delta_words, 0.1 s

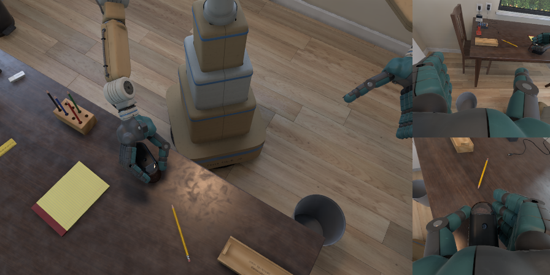R -173 1040 424, 34 61 -72, -83 -16 -53, 47, tips 0 -36 179, 43 37 183, 14 37 183, -14 37 183, -43 37 183. L 511 861 528, -55 40 -74, -82 -12 55, 156, tips 0 97 180, 43 -93 183, 14 -93 183, -14 -93 183, -43 -93 183. Camera 1109, 0 89 46, 100 0 0

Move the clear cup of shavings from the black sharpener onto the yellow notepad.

R left 1 up 3 away 1 tipaway 0 close 15t500525492i500488497m500487497r500486497l500488497 L right 0 tipaway 0
